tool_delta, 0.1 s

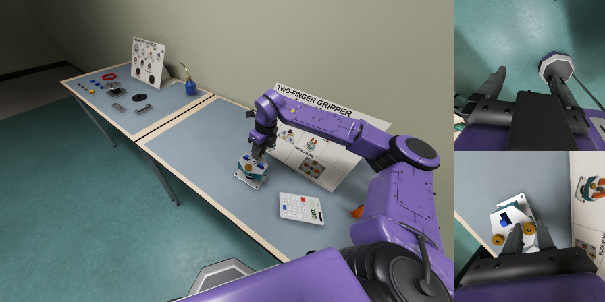R 125 449 391, 0 100 -1, 77 1 64, 31. L -554 290 133, 0 100 0, 97 0 26, 94. Base. Head -15 48. Camera 1363, 0 74 67, 100 0 0

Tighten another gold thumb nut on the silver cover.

R498499499500500431500 L498501499500500500500 B500500500
